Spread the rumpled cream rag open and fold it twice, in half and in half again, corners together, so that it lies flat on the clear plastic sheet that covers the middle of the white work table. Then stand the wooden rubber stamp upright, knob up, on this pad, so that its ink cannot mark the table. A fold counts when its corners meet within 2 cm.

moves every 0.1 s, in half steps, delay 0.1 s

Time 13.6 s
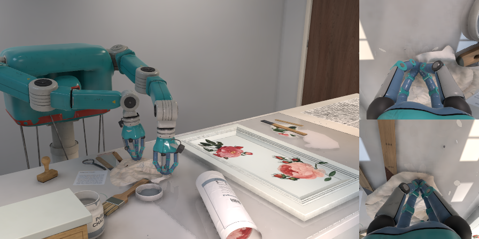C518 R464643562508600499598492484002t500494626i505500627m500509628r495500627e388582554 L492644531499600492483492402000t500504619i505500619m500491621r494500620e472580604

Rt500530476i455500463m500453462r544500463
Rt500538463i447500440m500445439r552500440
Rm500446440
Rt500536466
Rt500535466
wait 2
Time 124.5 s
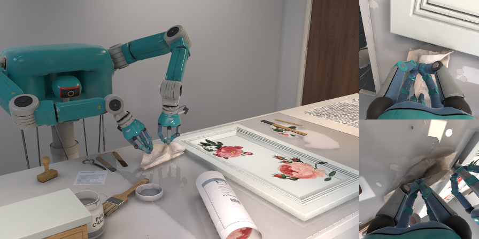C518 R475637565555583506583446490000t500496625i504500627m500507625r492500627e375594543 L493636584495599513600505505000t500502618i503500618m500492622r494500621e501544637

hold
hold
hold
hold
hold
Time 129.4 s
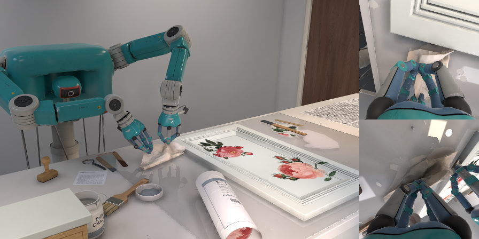C518 R475637565555583506583446490000t500496625i504500627m500507625r492500627e375594543 L493636584495599513600505505000t500502618i503500618m500492622r494500621e501544637

hold
hold
hold
hold
hold
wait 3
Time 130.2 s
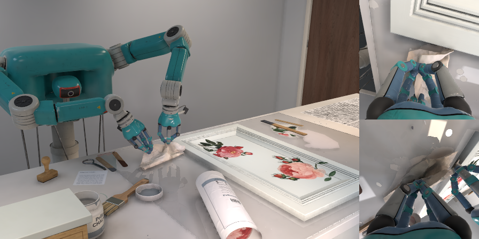C518 R475637565555583506583446490000t500496625i504500627m500507625r492500627e375594543 L493636584495599513600505505000t500502618i503500618m500492622r494500621e501544637

hold
hold
hold
hold
hold
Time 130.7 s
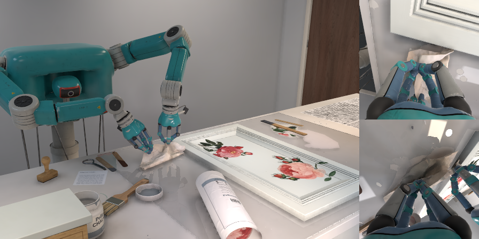C518 R475637565555583506583446490000t500496625i504500627m500507625r492500627e375594543 L493636584495599513600505505000t500502618i503500618m500492622r494500621e501544637

hold
hold
R499500502498500499500 L500500500
R499502502 L500502500
R499502502498502499500 L499506502
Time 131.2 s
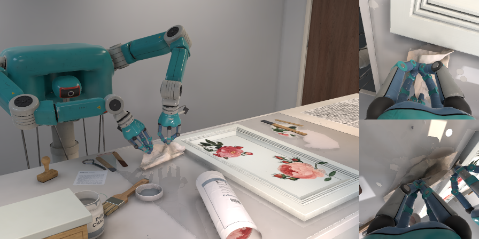C518 R475637565555583506583445490000t500496625i504500627m500507625r492500627e375594543 L493636584495599513600505505000t500502618i503500618m500492622r494500621e501544637

R497502500 L499508502
R496504502500500497500 L499508502
R497504500498500496500 L499508502
R499504502 L496508502
R499504504497502497500 L496508502
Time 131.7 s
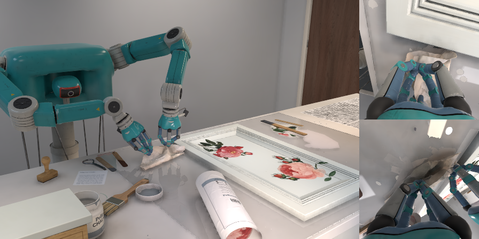C518 R474639565557582504582443490000t500496625i504500627m500507625r492500627e374596542 L493639584494599513600505505000t500502618i503500618m500492622r494500621e501545637

L499508502
R499502502498500499500e500496497 L500506500500500497500
R499502502498500499500 L499504502
L499502502
hold
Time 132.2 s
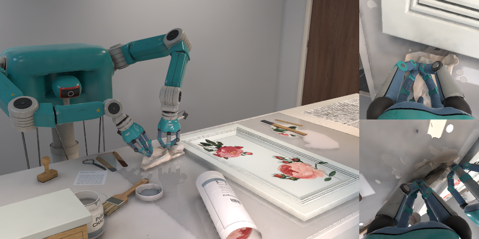C518 R474640565558581503581442491000t500496625i504500627m500507625r492500627e374596542 L493641584496599513600504505000t500502618i503500618m500492622r494500621e501547635

R499498502 L499498502
hold
L499498502
R499496502498500499500
hold
hold
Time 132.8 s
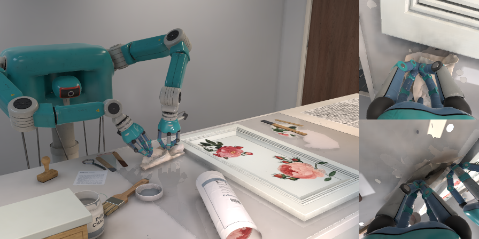C518 R474640565559581502581442491000t500496625i504500627m500507625r492500627e374596542 L493642584496599513600504505000t500502618i503500618m500492622r494500621e501547635

hold
R499498502
hold
hold
hold
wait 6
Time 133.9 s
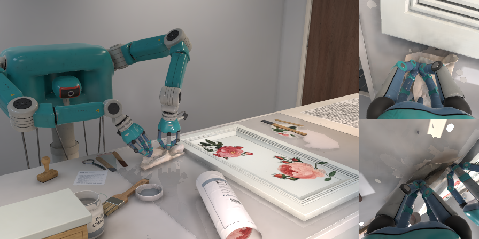C518 R474641565559581502581442491000t500496625i504500627m500507625r492500627e374596542 L493642584496599513600504505000t500502618i503500618m500492622r494500621e501547635

hold
hold
hold
hold
hold
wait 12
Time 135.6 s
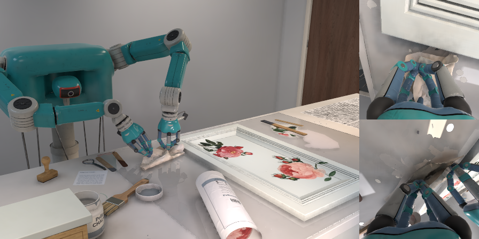C518 R474641565559581502581442491000t500496625i504500627m500507625r492500627e374596542 L493642584496599513600504505000t500502618i503500618m500492622r494500621e501547635

hold
hold
hold
hold
hold
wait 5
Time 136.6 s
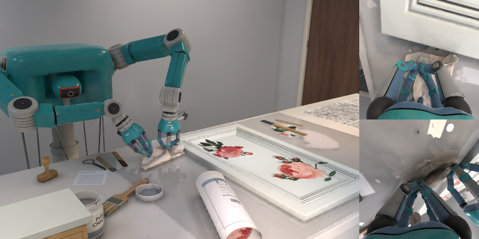C518 R474641565559581502581442491000t500496625i504500627m500507625r492500627e374596542 L493642584496599513600504505000t500502618i503500618m500492622r494500621e501547635

hold
hold
hold
hold
hold
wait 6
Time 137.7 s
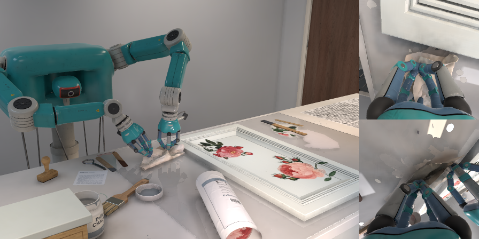C518 R474641565559581502581442491000t500496625i504500627m500507625r492500627e374596542 L493642584496599513600504505000t500502618i503500618m500492622r494500621e501547635

hold
hold
hold
hold
hold
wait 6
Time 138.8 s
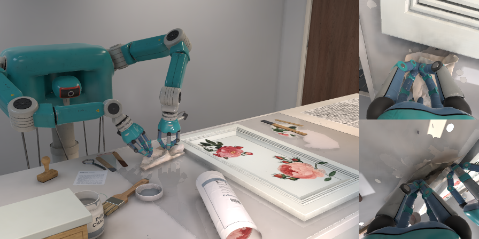C518 R474641565559581502581442491000t500496625i504500627m500507625r492500627e374596542 L493642584496599513600504505000t500502618i503500618m500492622r494500621e501547635

hold
hold
hold
hold
hold
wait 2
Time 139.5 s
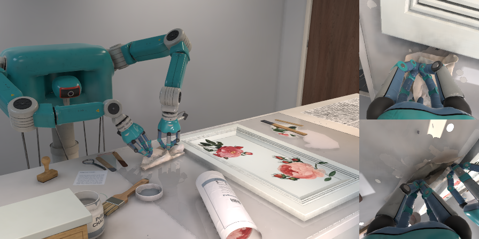C518 R474641565559581502581442491000t500496625i504500627m500507625r492500627e374596542 L493642584496599513600504505000t500502618i503500618m500492622r494500621e501547635

hold
hold
hold
hold
hold
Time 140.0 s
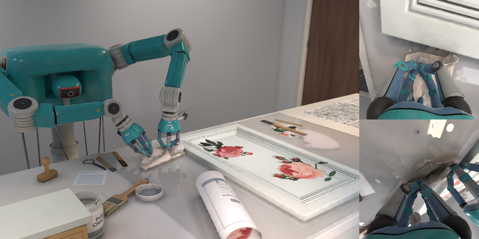C518 R474641565559581502581442491000t500496625i504500627m500507625r492500627e374596542 L493642584496599513600504505000t500502618i503500618m500492622r494500621e501547635

Rt500536467
Rt500530473i456500457m500462460r542500456 Lt500483486i474500476m500533469r530500471
Rt500510489i476500479m500483484r520500481 Lt500499497i492500493m500515488r512500490
Rt500488499i506500496m500507497r494500495 Lt500514504i511500504m500494500r492500501
Rt500484499i518500498m500513499r488500497 Lt500517505i516500505m500490501r488500502
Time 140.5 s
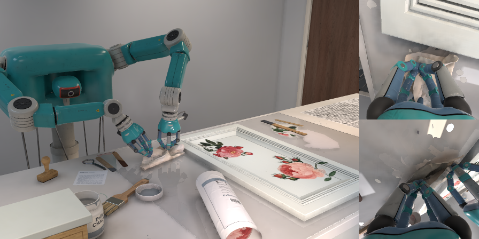C518 R474641565559581502581442491000t500495624i505500627m500508624r492500626e374596542 L493642584496599513600504505000t500502618i503500618m500491622r493500621e501547635

Rt500483501i518500496m500514500r487500497 Li516500505m500489502r486500503
Rt500490500m500510501r490500500 Li509500503m500492502r491500503
Rt500498500i505500499m500504500r496500500 Li503500501m500497501r497500501
Rr498500501
Rt500509497i488500496m500488495r511500496
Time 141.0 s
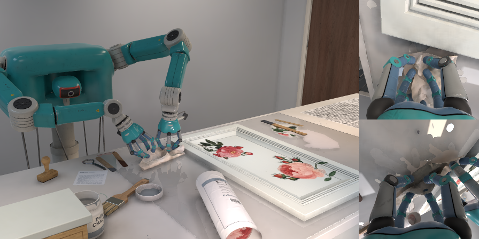C518 R474641565559581502581442491029t500478623i521500622m500521623r479500622e374596542 L493642584496599513600504505025t500519623i519500623m500481623r480500623e501547635

Rt500517491i476500487m500476487r524500487
Rt500521488i470500481m500471481r530500481
Rt500493504i509500505m500509505r492500505
Rt500488506i514500507m500514507r485500507
Rt500487506i516500507m500516507r483500507
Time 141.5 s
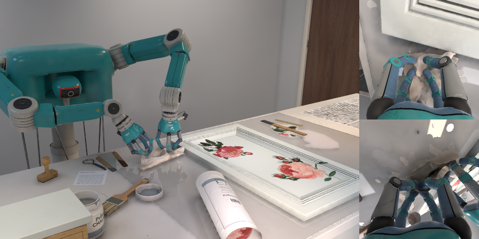C518 R474641565559581502581442491006t500490619i508500617m500509617r492500618e374596542 L493642584496599513600504505025t500519623i519500623m500481623r481500623e501547635

Rt500495502i508500503m500508503r492500503
Rt500499500i501500501m500501501r499500501
Rt500501499r502500499
R497494500i498500499m500498499 L499494502
R492488501t500501500 L499484502
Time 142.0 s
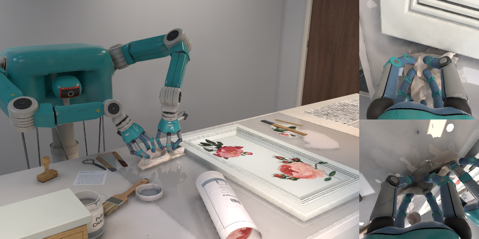C518 R474641565559581502581442491028t500480623i521500624m500521624r479500624e374596542 L493642584496599513600504505025t500519623i519500623m500481623r481500623e501547635

R487480500 L499476502
R484476500 L499470502
R480472502 L499466502
R477470502 L499466502496504499500
R473470501500500503500 L499466502491506498500
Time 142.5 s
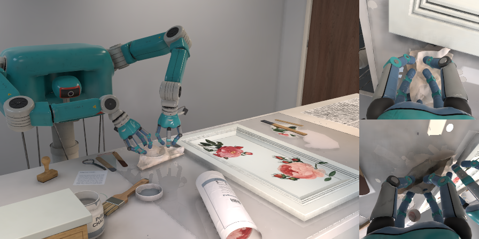C518 R471636565559581502581442491026t500480623i520500623m500519623r480500623e371595539 L493636584496599513600504505025t500519623i519500623m500481623r481500623e501544637

R472470500501502506500 L500468500488506498500e499474520
R472468500501502506500 L498470499487506497500
R470468499498502506500 L497468497487506497500
R467470499498502506500 L498468496487506497500
R467472499499502507500 L499470494487506497500
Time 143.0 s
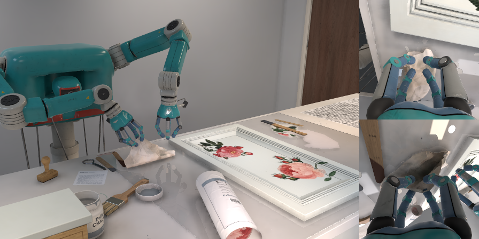C518 R463628564555583501583445490026t500480623i520500623m500519623r480500623e368591534 L493628583498600502600502499025t500519623i519500623m500481623r481500623e501537643

R469476500501502506500 L499474494490506497500
R470478499499502504500 L497478495491506498500
R472482500499502504500 L497484495491504498500
R477484499499502504500 L498486496491504498500
R486488498 L498490499
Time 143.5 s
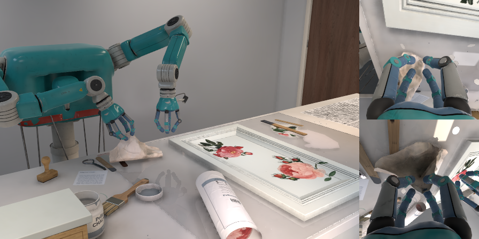C518 R455623564551586499585449489026t500480623i520500623m500519623r480500623e364588531 L493622581501600492600499494025t500519623i519500623m500481623r481500623e502534647

R493492499 L499494502497502500500
R497496500502500501500 L499496502
R499496502 L499496502
hold
hold
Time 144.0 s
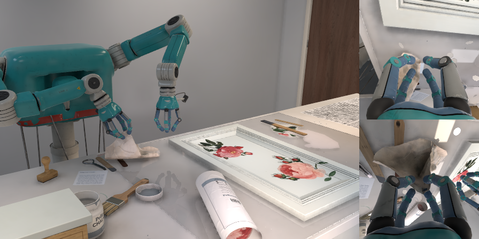C518 R453621563550587499586450488026t500480623i520500623m500519623r480500623e363587530 L493621580501599489600498492025t500519623i519500623m500481623r481500623e502534649

hold
L492498504499498502500t500502500i502500500m500498500r498500500
L486500507499496504500t500510500i511500500m500490500r490500500
L482502509499496507500t500518500i519500500m500482500r482500500
L478506511500496510500t500519500i520500500m500480500r480500500
L475506511498494512500
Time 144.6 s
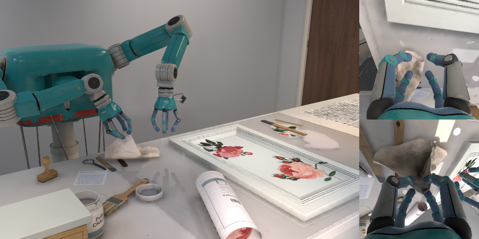C518 R453621563550587499586450488026t500480623i520500623m500519623r480500623e363587530 L489623581497599489600503494049t500532624i531500624m500470624r470500623e502534649

L474506512497494513500
L470506514497494513500
L469508513498494514500t500501500
L469508513498494514500
L469508516498494514500
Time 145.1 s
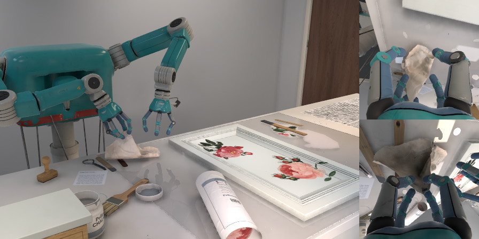C518 R453621563550587499586450488026t500480623i520500623m500519623r480500623e363587530 L481626584485598486599515500069t500541623i541500623m500459624r459500623e504536652

L470508514497494513500
L471506513497494513500
L474506512498494512500
L477506512500496510500
L480504509500496510500
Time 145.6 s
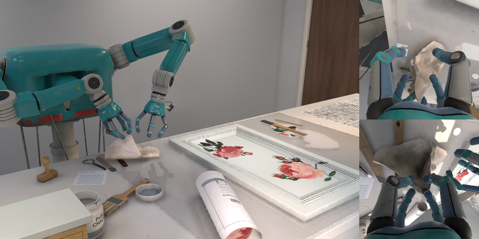C518 R453621563550587499586450488026t500480623i520500623m500519623r480500623e363587530 L474628588474595484596527505069t500541623i541500623m500459624r459500623e506539655

L484502507499496507500
hold
hold
hold
R503500500
R507502501 L499498502
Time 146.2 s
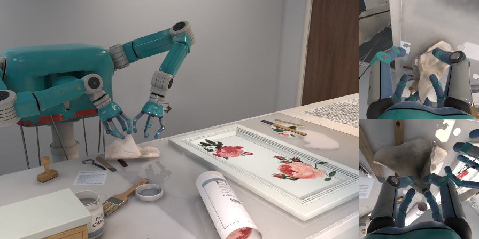C518 R453621563550587499586450488026t500480623i520500623m500519623r480500623e363587530 L471629589471594483595531507069t500541623i541500623m500459624r459500623e507540656

R509506502500500497500
R510508503
R512510502500498497500
R513510500500498497500
R514514499501498496500
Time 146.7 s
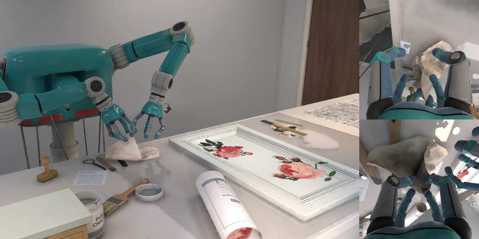C518 R456624563551586499585449489026t500480623i520500623m500519623r480500623e364589531 L471630589471594483595531507069t500541623i541500623m500459624r459500623e507540655

R513516497
R510518498500500497500
R508518499501500496500
R507518501501498496500
R504518501
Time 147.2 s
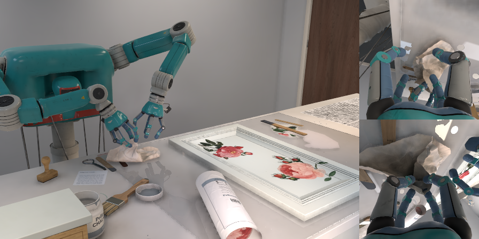C518 R459630563554584501584446489026t500480623i520500623m500519623r480500623e365592532 L471630589471594483595531507069t500541623i541500623m500459624r459500623e507540655

R504516501500498497500
R506516499
R503518500500500497500
R502518501
R502516501500498497500e497504500
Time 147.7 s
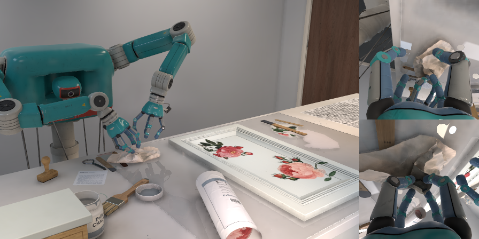C518 R461635562556583502583444490026t500480623i520500623m500519623r480500623e364596534 L471630589471594483595531507069t500541623i541500623m500459624r459500623e507540655

R500512500
R498510499
R500508500
hold
R499498502
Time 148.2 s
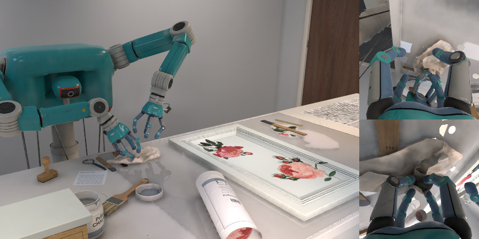C518 R461640562557582502582443491026t500480623i520500623m500519623r480500623e364598534 L471630589471594483595531507069t500541623i541500623m500459624r459500623e507540655

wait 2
Rt500504500i496500500m500497500r504500500
Rt500505500m500496500
Rt500505500i496500500r505500500
Rt500505500i495500500m500496500r505500500
Rt500505500i495500500m500496500r505500500
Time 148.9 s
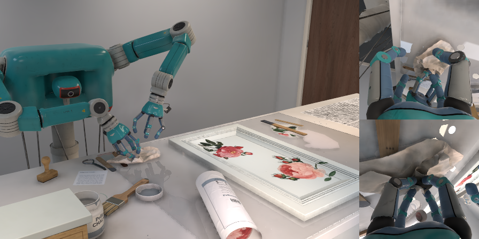C518 R461640562557582502582443491018t500485623i516500623m500516623r483500623e363598534 L471630589471594483595531507069t500541623i541500623m500459624r459500623e507540655

Rt500505500i495500500m500496500r505500500
Rt500505500i495500500m500496500r505500500
Rt500505500i495500500m500496500r505500500
Rt500506500i495500500m500496500r506500500
Rt500506499i494500500m500495500r506500499
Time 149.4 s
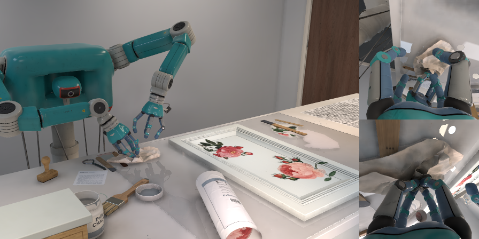C518 R461640562557582502582443491006t500492624i510500623m500511623r489500624e363598534 L471630589471594483595531507069t500541623i541500623m500459624r459500623e507540655

Rt500508499i494500500m500495500r508500499
Rt500503498i492500501m500494500r510500500
R499494502i490500500m500493500r504500498 L500494503499500502500
R500488503m500490500 L505492504
R500484503m500488499 L507492504497500503500
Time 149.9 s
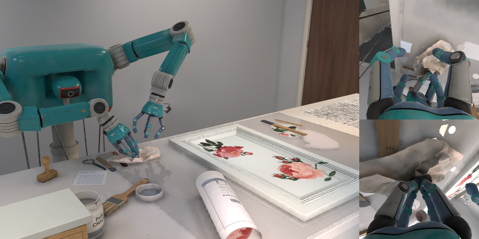C518 R461640562557582502582443491004t500492625i507500628m500510626r490500628e363598534 L471629589470594483595531507069t500541623i541500623m500459624r459500623e507540656

R499480504t500507497i488500494m500489493r514500495 L509490502496500505500
R500478503t500511495i482500490m500484488r519500492 L509490505496500505500
R502476504m500484488r519500492 L511490506496500505500
R503474503499500502500r519500491 L511488506496500505500
R503472503500500503500i483500491 L512486505495500503500
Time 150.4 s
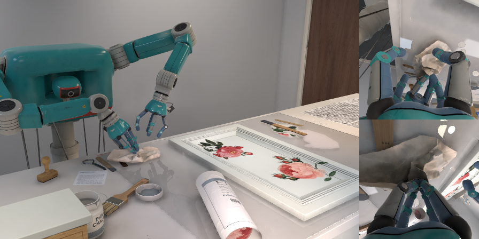C518 R462635563557582502582443491002t500494624i506500627m500509626r491500627e364595534 L474628590467592480594535506069t500541623i541500623m500459624r459500623e508542660

R502470501 L512486505493500505500
R500468503 L515486504495500506500
R500468503499500502500 L516484506495500506500
R502466504 L515484504495500506500
R502464504500500503500r519500491 L515484504495500506500
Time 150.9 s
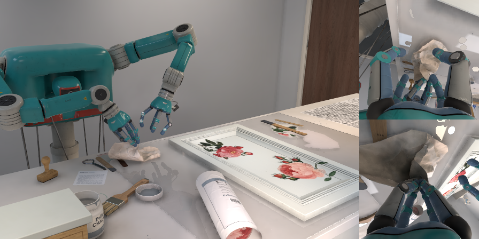C518 R462628563556583502583445491001t500494625i506500627m500509626r492500627e366591533 L478625590462589475592540504069t500541623i541500623m500459624r459500623e509543667

R502464504 L516484503494500508500
R500464503 L516484503494498508500
R500462503 L515484504494498508500
R502462501500500503500 L515484504492500506500
R502462501 L516482503492500506500
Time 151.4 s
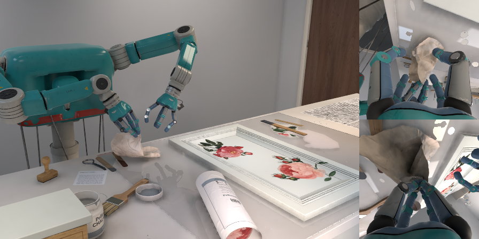C518 R463619564554584502584446491001t500494624i506500627m500509626r492500628e368586533 L482621591456585470589546503069t500541623i541500623m500459624r459500623e510545672

R502462501502502501500 L516482503494500508500
R500460500 L514484502494500508500
R500462500502500501500 L514486502492500506500
R503462500 L516486503492500506500
R504462501500500503500 L516484503492498506500
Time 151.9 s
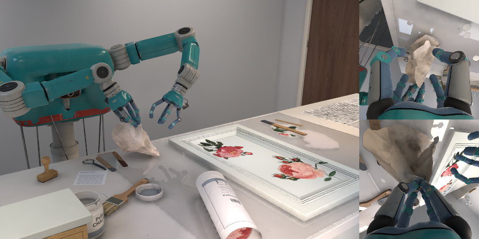C518 R463609563553585503585448490001t500494624i506500627m500509626r492500628e370580533 L486618591451579464585552499069t500541623i541500623m500459624r459500623e510548677

R503462500 L514486502493498505500
R502462501502502501500 L513486503493500505500
R501466498 L512484502492500506500
R503466500 L513484500492498506500
R503468500 L510486500493500505500
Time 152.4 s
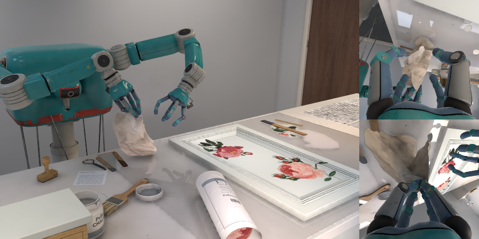C518 R464600563552586503585449489001t500494624i506500627m500509626r491500628e373574534 L491614591447574459582557496069t500541623i541500623m500459624r459500623e511549680

R504468498500500503500 L510488500493500505500
R503468497 L510488500493498505500
R501470498 L510488500495498503500
R503472497 L508486499495500503500
R503474497 L508486499496500505500
